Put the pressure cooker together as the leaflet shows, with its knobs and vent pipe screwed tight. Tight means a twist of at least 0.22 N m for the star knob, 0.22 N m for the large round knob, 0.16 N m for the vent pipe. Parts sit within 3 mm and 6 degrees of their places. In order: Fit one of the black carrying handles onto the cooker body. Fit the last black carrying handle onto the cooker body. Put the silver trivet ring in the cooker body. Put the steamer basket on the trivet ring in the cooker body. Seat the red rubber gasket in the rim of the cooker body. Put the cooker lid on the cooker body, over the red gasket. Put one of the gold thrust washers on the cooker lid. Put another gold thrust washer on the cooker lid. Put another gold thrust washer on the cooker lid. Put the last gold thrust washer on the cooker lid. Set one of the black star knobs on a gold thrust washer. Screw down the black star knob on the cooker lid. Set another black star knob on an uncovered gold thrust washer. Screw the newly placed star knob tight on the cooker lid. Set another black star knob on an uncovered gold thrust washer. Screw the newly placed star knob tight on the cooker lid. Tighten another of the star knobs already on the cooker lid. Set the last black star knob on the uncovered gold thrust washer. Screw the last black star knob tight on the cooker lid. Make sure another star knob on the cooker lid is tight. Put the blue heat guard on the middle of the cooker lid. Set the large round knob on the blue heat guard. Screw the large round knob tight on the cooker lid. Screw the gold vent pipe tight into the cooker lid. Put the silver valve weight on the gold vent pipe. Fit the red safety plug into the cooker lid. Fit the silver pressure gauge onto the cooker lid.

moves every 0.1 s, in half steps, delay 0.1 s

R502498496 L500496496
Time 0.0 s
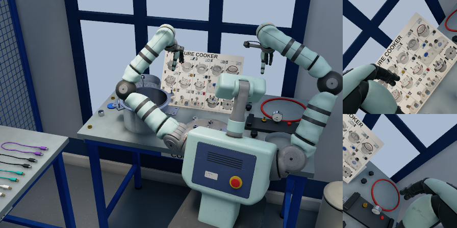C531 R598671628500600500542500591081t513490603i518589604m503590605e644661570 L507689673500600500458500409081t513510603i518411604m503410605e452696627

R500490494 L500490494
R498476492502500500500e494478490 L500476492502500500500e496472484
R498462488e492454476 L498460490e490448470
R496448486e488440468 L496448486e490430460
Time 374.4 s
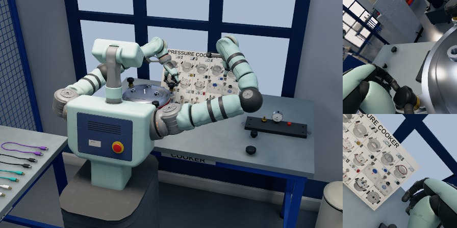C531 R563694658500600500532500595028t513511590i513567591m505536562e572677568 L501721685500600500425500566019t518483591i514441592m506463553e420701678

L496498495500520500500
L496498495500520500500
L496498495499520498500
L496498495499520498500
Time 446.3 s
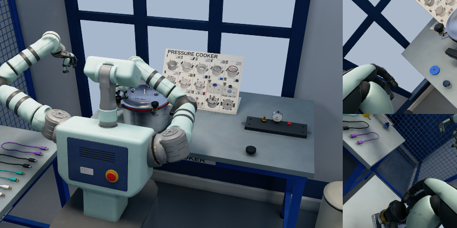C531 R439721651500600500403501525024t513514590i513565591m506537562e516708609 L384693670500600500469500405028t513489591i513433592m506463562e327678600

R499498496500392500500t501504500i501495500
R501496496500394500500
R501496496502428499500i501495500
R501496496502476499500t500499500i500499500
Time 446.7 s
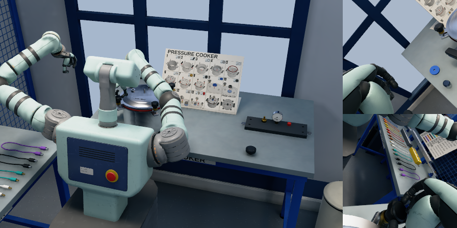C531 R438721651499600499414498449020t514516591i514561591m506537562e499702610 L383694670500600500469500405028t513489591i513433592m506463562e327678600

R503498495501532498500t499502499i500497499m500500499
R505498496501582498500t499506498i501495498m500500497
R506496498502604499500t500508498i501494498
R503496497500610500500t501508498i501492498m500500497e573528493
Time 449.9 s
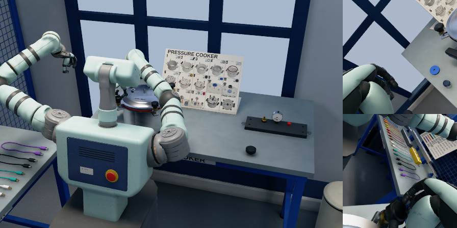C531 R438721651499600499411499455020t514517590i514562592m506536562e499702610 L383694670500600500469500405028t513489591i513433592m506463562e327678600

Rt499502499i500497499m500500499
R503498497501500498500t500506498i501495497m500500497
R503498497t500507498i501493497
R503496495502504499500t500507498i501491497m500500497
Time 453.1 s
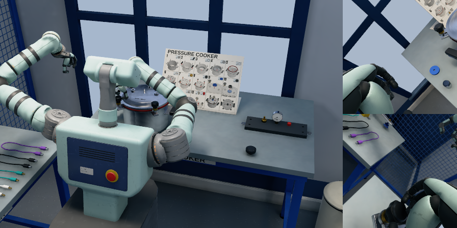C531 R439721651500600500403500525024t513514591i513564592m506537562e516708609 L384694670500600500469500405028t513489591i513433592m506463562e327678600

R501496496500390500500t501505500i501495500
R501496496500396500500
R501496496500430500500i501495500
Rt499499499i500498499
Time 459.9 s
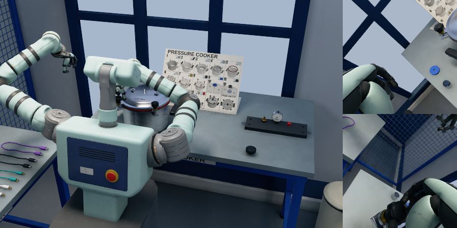C531 R439721651500600501420499560020t515516591i514561592m505536563e519704608 L384694670500600500469500405028t513489591i513433592m506463562e327678600

R501498498500560500500t499506498i501493497m501500497
R501496498500578500500t500507498e490458501
R503496497500582500500i500494499m500500497
R501496498500582500500t503506499m500500497
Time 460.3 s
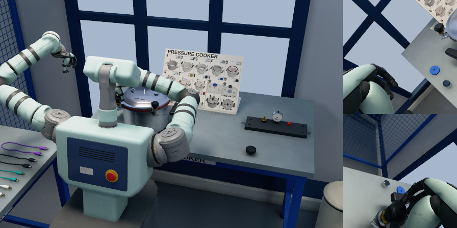C531 R439721651500600500454500589018t511517590i515560591m506536560e519698608 L384693670500600500469500405028t513489591i513433592m506463562e327678600

R501496496500582500500t503505499
R501496496502582499500t503502499i500498499m500500501
R499496496501580498500t502499500i500500499m500500502
R497496497501556498500t502498500i500501500
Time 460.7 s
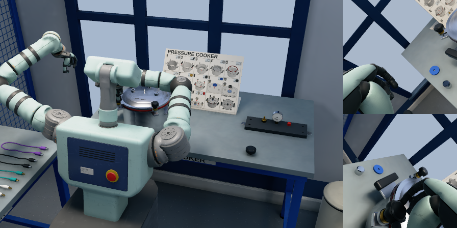C531 R439721651500600500514500599018t509518590i514560591m505536558e510684607 L384693670500600500469500405028t513489591i513433592m506463562e327678600

Rt502499500i500499500
R501496498500498500500t501499500i500500499
R505496496500488500500t501497500i500502500
R503496497500490500500t500494500i499506500m500500501
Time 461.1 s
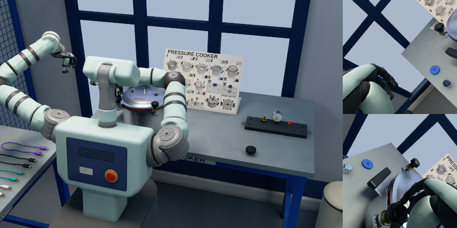C531 R439721651500600501527499596021t510516590i514562591m505536559e504678606 L383694670500600500469500405028t513489591i513433592m506463562e327678600

Rt501495500i499506500m500500502
R499496496500498500500t502498500m500500502
Ri500501500m500500502
Rt502501500i500498500
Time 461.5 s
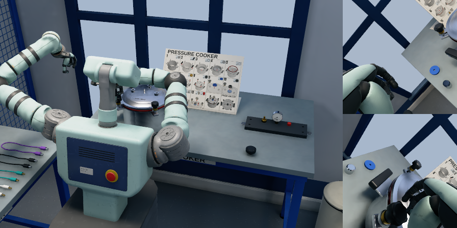C531 R439721651500600501524499597029t512511591i513568591m505536561e505679607 L383694670500600500469500405028t513489591i513433592m506463562e327678600

R503498497t501505500i500495500
Rt501505500
Ri501495500
Rt501503500i501495500
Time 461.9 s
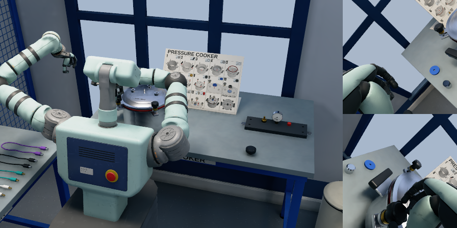C531 R439721651500600501524499597022t513515591i513563591m505536562e505679607 L384694670500600500469500405028t513489591i513433592m506463562e327678600

Rt500497500i501495500
Rt500500499i500498499
Rt500510498i501490496m500500498
Rt501519494i503482491m500500497
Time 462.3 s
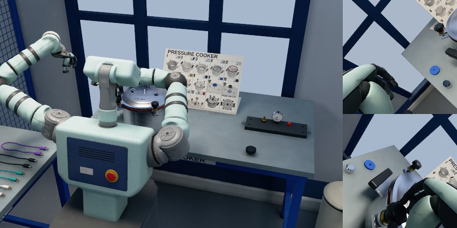C531 R439721651500600500524499597021t513515590i514560591m505536562e505679607 L384694670500600500469500405028t513489591i513433592m506463562e327678600

Rt502518495
Rt503520493i504480490m500500497
hold
Rt503522491i505478488m500500497
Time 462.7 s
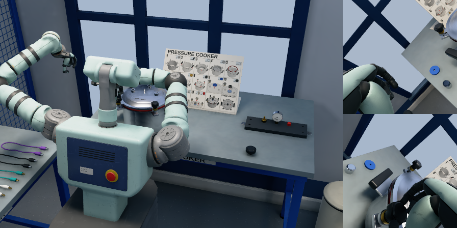C531 R439721651500600500524499597018t513517591i514560591m505536558e505679607 L384693670500600500469500405028t513489591i513433592m506463562e327678600

Rt503523491i505477487
Rm500500497
R501498498500508500500
R501498498500516500500
R501498498500518500500m500501498
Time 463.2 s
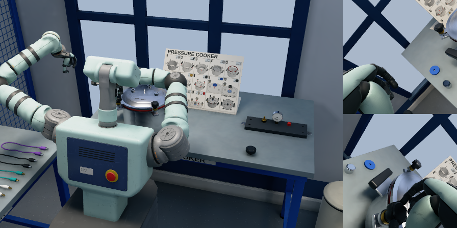C531 R439721651500600500526500597018t513517591i514560592m505536555e505678606 L384694670500600500469500405028t513489591i513433592m506463562e327678600

R501498498500518500500
R503498497502520499500
R503498497502520499500
R503498497500520500500
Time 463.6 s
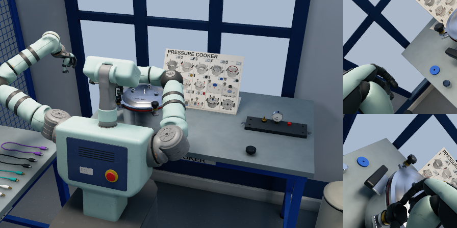C531 R439721651500600500539500592019t511517591i514560592m505537553e501675605 L383694670500600500469500405028t513489591i513433592m506463562e327678600

R503498497500522500500
R503498495502520499500
R503498495502520499500
R501498498500520500500e477502499
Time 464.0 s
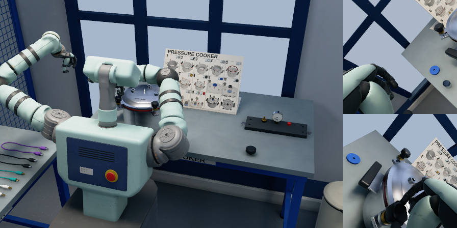C531 R439721651500600500552500586019t509517591i514560591m505537553e497672604 L384694670500600500469500405028t513489591i513433592m506463562e327678600

R501498498500520500500t508523490i505478488
R501498496502514499500
hold
hold
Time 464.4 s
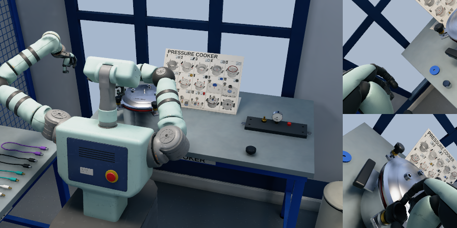C531 R439721651501600500562500578019t509517591i514559591m505537553e493671603 L384694670500600500469500405028t513489591i513433592m506463562e327678600

Rt507520493i504480490
R501498498t503509498i502491497
Rt499500500i500500501
Rt499499500i499501500
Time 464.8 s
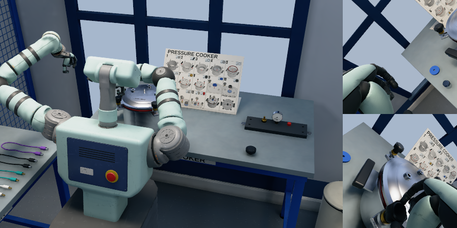C531 R439721651500600500562500578019t510517591i515560592m505537553e493671603 L384693670500600500469500405028t513489591i513433592m506463562e327678600

Rt499498500i499502500
Rt500497499i499502499
Rt500495499i499504499
Rt502494500i500505500m500499504
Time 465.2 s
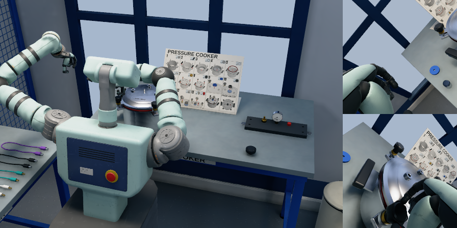C531 R439721651501600500563499578023t509514591i513563592m505537553e493671603 L383694670500600500469500405028t513489591i513433592m506463562e327678600

Rt503497500m500499506
Rt503500500i500502500m500499506
Rm500500505
Rm500500504
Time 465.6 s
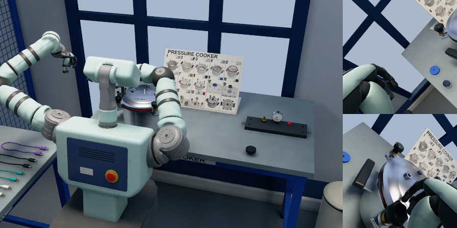C531 R439721651501600500563499578028t512511590i513567592m505536559e493671603 L383694670500600500469500405028t513489591i513433592m506463562e327678600

Rt501500500
hold
hold
R501496498500476500500
R501496498500452500500
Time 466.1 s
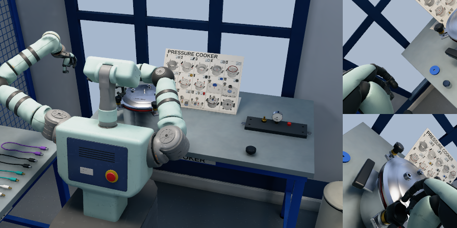C531 R439721651501600500563499578028t513511590i513567592m505536562e493671603 L384694670500600500469500405028t513489591i513433592m506463562e327678600

R503496497501444502500
R501498498501448502500
R501498498500468500500
hold
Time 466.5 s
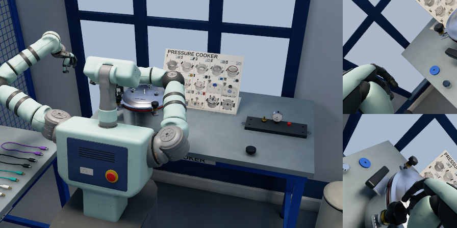C531 R439721651500600500529500596028t513511590i513567592m505536562e504678606 L384693670500600500469500405028t513489591i513433592m506463562e327678600

hold
Rt500503500i500497500
Rt501505500i501495500
hold
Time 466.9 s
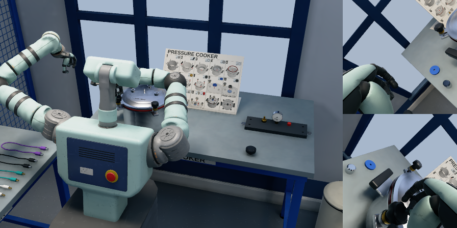C531 R438721651500600500524500597027t513512590i513567592m505536562e505679607 L383694670500600500469500405028t513489591i513433592m506463562e327678600

Rt501503500i501495500
Ri500495500
Rt499497500i500495500
Rt499502499i500496498
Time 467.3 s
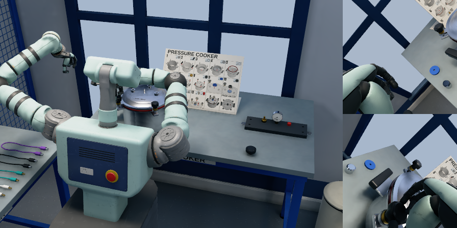C531 R439721651500600500524500597020t514516591i514561592m505536562e505679607 L384694670500600500469500405028t513489591i513433592m506463562e327678600

Rt501512497i502488494m500500498
Rt502521494i504481490m500500497
Rt502521493i504480489
Rt503523491i504477488m500500497
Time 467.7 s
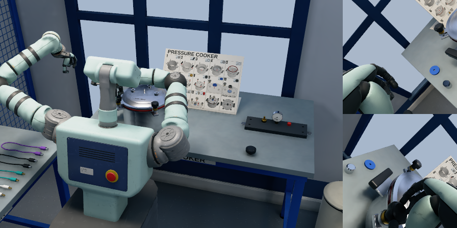C531 R439721651500600500525500597018t514517590i516559591m505536560e505679607 L384693670500600500469500405028t513489591i513433592m506463562e327678600

Ri503477487
Rm500500497
Rt503523490
hold
R503498497502508499500m500500497
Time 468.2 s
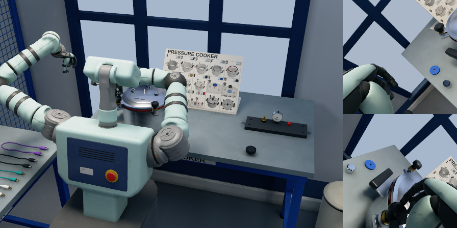C531 R438721651500600500524500597018t512517591i514560592m505536556e505679607 L383694670500600500469500405028t513489591i513433592m506463562e327678600

R503498497502516499500
R503498497500518500500
R503498497500520500500
R505498496500520500500t506523490m500501499
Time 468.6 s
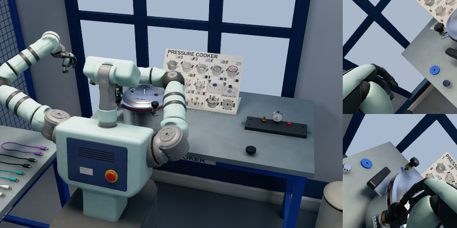C531 R438721651500600500533500595018t511517591i514560592m505536554e503677606 L383694670500600500469500405028t513489591i513433592m506463562e327678600

R505498494502520499500
R505498494502522499500
R505498494500522500500
R505498494500522500500
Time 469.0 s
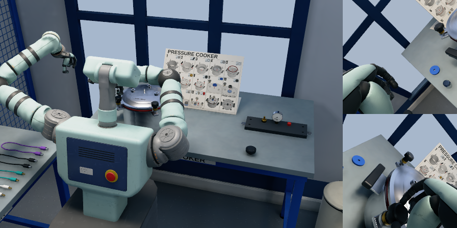C531 R438721651500600500546499589018t509518591i514560592m505537553e499674605 L383694670500600500469500405028t513489591i513433592m506463562e327678600

R505498494500522500500e476498497
R505498494500522500500
R506498494500520500500t509523489i504477487m500501500
R506498494502514499500
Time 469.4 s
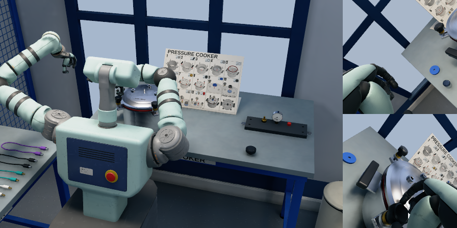C531 R438721651501600500558500582018t508518591i515560592m505537553e495672604 L383694670500600500469500405028t513489591i513433592m506463562e327679601

hold
hold
hold
R503496497500500500500t509523489
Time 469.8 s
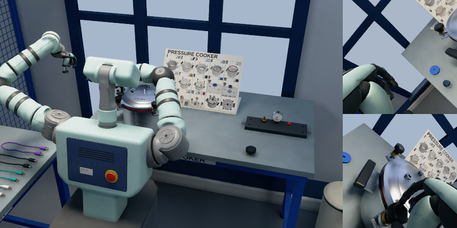C531 R438721651501600501562499579018t509518591i516560592m505538553e493671603 L383694670500600500469500405028t513489591i513433592m506463562e327679601

hold
hold
hold
R501496498500500500500
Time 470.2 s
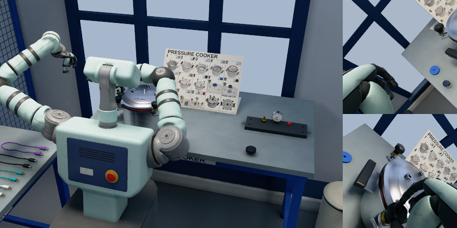C531 R439721651501600500561499579018t511518591i515560592m505538553e493671603 L384693670500600500469500405028t513489591i513433592m506463562e327679601

hold
hold
Rt509523489
Rt507517494i502482492
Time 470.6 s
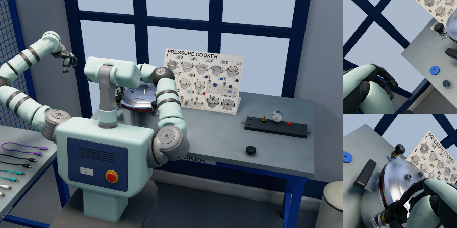C531 R439721651501600500560499580018t511518591i515560592m505538553e493672603 L384693670500600500469500405028t513489591i513433592m506463562e327679600

Rt502505498i500494498
Rt499499500i500501500
R501498498t499498500
Rt500498500i500502500
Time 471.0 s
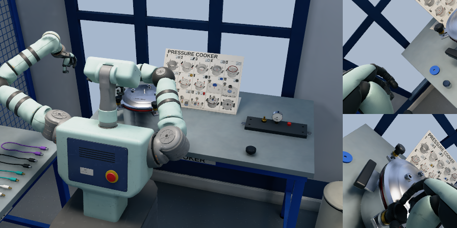C531 R439721651501600500560499580019t511517591i515560592m505538553e493671603 L383693670500600500469500405028t513489591i513433592m506463562e327679600

Rt500497500i500502500
Rt500494499i499507499m500499502
Ri499506499m500499505
Rt502498499i499503499m500498506
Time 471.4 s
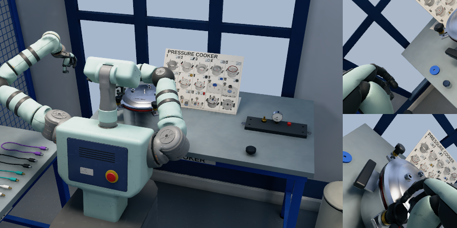C531 R439721651501600500561499579027t510512591i514566592m505537554e493671603 L384694670500600500469500405028t513489591i513433592m506463562e327679600

Rt502500500m500499506
Ri499500500m500500505
hold
hold
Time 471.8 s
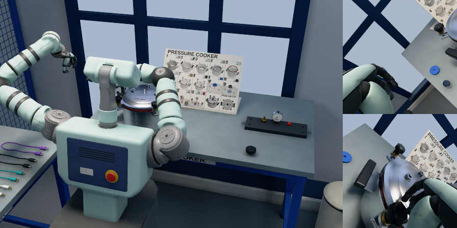C531 R439721651501600500561499579028t512511591i513567591m505536561e493671603 L383694670500600500469500405028t513489591i513433592m506463562e327679600

R503498497501468502500
R503498495501432502500
R503496497500416500500
R503496497500420500500
